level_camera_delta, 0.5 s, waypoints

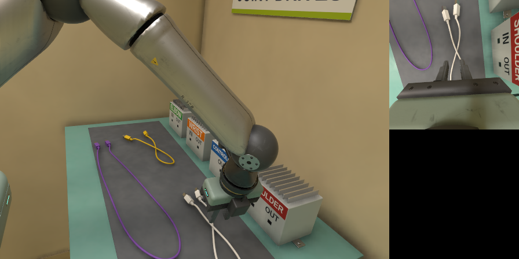R 86 402 449, -12 94 32, 94 0 35, 27. Camera 484, 3 41 91, 100 -8 0

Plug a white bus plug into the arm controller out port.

R479503617520525557500
